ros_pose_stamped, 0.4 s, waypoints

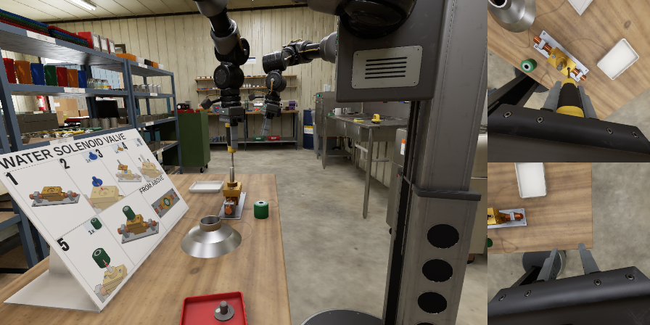R 403 -296 204, 23 9 -97, 37 -93 0, 38. L 441 -19 200, -1 -1 -100, 64 -76 0, 29. Camera 138 759 336, 31 -92 -23, -95 -32 -3
right_pose: {position: {x: 0.4027, y: -0.2955, z: 0.2035}, orientation: {x: -0.974, y: -0.189, z: -0.121, w: 0.024}}
right_gripper: {position: 0.0375}
left_pose: {position: {x: 0.4412, y: -0.0186, z: 0.2002}, orientation: {x: 0.939, y: 0.343, z: -0.004, w: 0.002}}
left_gripper: {position: 0.0290}

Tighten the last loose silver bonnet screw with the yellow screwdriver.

right_pose: {position: {x: 0.4027, y: -0.2956, z: 0.2034}, orientation: {x: -0.974, y: -0.189, z: -0.121, w: 0.024}}
left_pose: {position: {x: 0.4413, y: -0.0187, z: 0.1982}, orientation: {x: 0.957, y: 0.289, z: -0.004, w: 0.002}}
left_gripper: {position: 0.0002}
